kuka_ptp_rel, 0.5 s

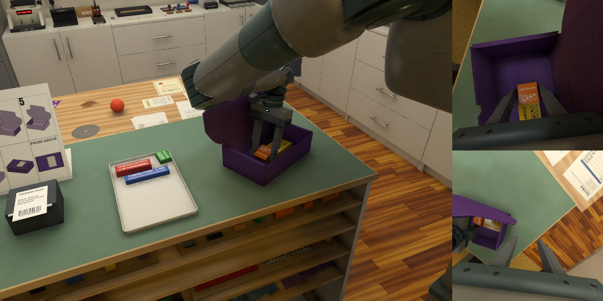R joints 68 30 -75 82 -106 95 -156, 673 -193 201, -10 -3 -99, 44 -90 -2, 56. L joints 56 9 -90 78 -124 90 -3, 557 24 23, -6 21 -98, 97 25 0, 63. Torso joints 934. Base. Camera -184 626 662, 71 -44 -55, -54 -84 -3

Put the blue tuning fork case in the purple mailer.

R: PTP_REL {A1 0.00, A2 0.04, A3 0.01, A4 0.15, A5 -0.01, A6 0.03, A7 0.10}
L: PTP_REL {A1 1.97, A2 0.86, A3 1.00, A4 3.69, A5 1.69, A6 2.90, A7 1.47}
L: GRIP(60.2)
